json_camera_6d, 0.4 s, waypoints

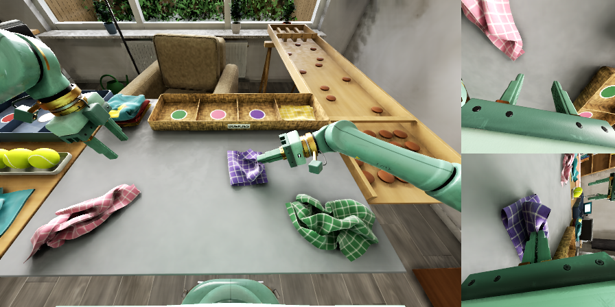R 97 19 482, -88 30 37, -47 -54 -69, 2. L -301 -22 406, 18 61 77, 0 -78 62, 54. Base. Head 0 52. Camera 1206, 0 -62 -78
{"right": {"position": [0.097, 0.019, 0.482], "rotation": [0.003, 0.785, -0.619, -0.474, -0.544, -0.692], "gripper": 0.002}, "left": {"position": [-0.301, -0.022, 0.406], "rotation": [-0.983, 0.115, 0.142, -0.002, -0.785, 0.620], "gripper": 0.054}, "base": [0.000, 0.000, 0.000], "head": [-0.002, 0.901]}

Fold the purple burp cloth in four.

{"right": {"position": [0.098, 0.020, 0.483], "rotation": [0.002, 0.785, -0.620, -0.503, -0.535, -0.679], "gripper": 0.000}, "left": {"position": [-0.301, -0.021, 0.406], "rotation": [-0.983, 0.115, 0.141, -0.003, -0.785, 0.620], "gripper": 0.054}, "base": [0.000, 0.000, 0.000], "head": [-0.003, 0.900]}
